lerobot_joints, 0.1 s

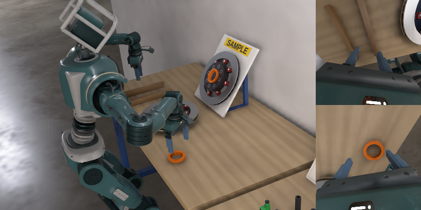R joints 90 92 -100 140 -98 83 -71, 270 -327 67, 0 1 -100, -86 -50 -1, 100. L joints 92 72 -83 133 -84 96 -151, 327 268 148, 1 0 -100, -52 -85 0, 52. Torso joints 380. Base. Camera -235 -1625 968, 29 84 -45, 92 -38 -13
{"right_j1.pos": 89.8, "right_j2.pos": 92.1, "right_j3.pos": -100.0, "right_j4.pos": 140.4, "right_j5.pos": -97.8, "right_j6.pos": 83.1, "right_j7.pos": -71.4, "right_grip.pos": 91, "left_j1.pos": 92.0, "left_j2.pos": 72.4, "left_j3.pos": -83.1, "left_j4.pos": 132.6, "left_j5.pos": -83.8, "left_j6.pos": 95.9, "left_j7.pos": -150.9, "left_grip.pos": 47, "t1.pos": 380.2, "forward.pos": 0.0, "left.pos": 0.0, "turn_left.pos": 0.0}

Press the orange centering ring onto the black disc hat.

{"right_j1.pos": 88.3, "right_j2.pos": 93.2, "right_j3.pos": -101.0, "right_j4.pos": 139.4, "right_j5.pos": -99.8, "right_j6.pos": 81.5, "right_j7.pos": -73.4, "right_grip.pos": 91, "left_j1.pos": 92.0, "left_j2.pos": 72.4, "left_j3.pos": -83.1, "left_j4.pos": 132.6, "left_j5.pos": -83.8, "left_j6.pos": 95.9, "left_j7.pos": -150.9, "left_grip.pos": 47, "t1.pos": 380.3, "forward.pos": 0.0, "left.pos": 0.0, "turn_left.pos": 0.0}
